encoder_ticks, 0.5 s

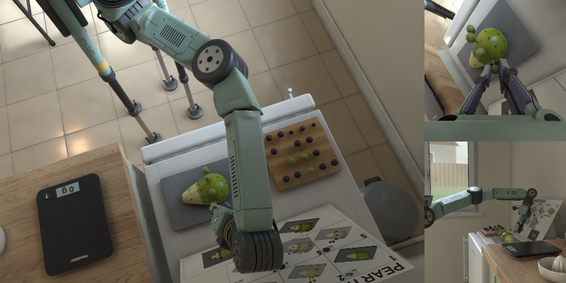R joints -16 109 108 51 48 112 -155, 774 -107 932, -47 -2 -88, 76 50 -42, 16. Torso joints 620. Base. Camera 861 -132 1699, -30 14 -94, 59 81 -6
1871,3284,3279,2625,2589,3318,282,16,620,0,0,2048

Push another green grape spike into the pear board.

1857,3286,3277,2651,2586,3306,273,12,620,0,0,2048
